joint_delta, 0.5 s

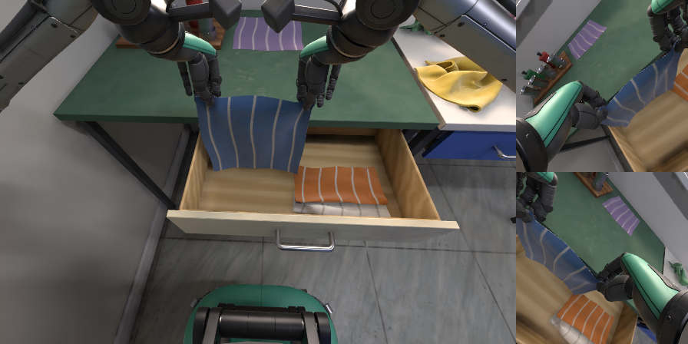R joints 88 41 -61 118 59 -95 57, 516 -77 889, -11 -1 -99, 98 17 -11, 0, tips 15 46 122, 21 55 126, 4 52 124, -13 49 122, -27 51 110. L joints 82 46 -54 120 59 -95 51, 517 113 890, -11 0 -99, -98 18 11, 0, tips 16 -48 121, 22 -57 125, 4 -55 124, -12 -52 122, -28 -54 110. Torso joints 134. Base. Camera 199 3 1151, 52 3 -85, 4 -100 -1

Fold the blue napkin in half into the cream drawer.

R442530483570499500549500t502515493i499487495m500497498l500500500 L443547476578504513548500t501488494i498512496m500504499r500500500l500500500
